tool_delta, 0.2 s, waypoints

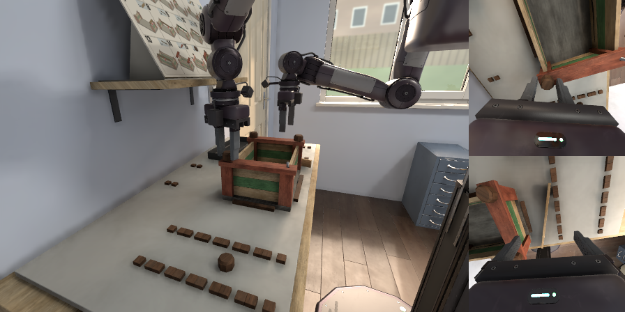R 186 170 782, 0 100 0, 45 0 89, 110. L -22 181 521, 0 100 0, 71 0 -70, 38. Camera 323, -1 34 94, 100 3 0

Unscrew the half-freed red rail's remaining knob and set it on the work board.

R500500500 L500499500500500499462
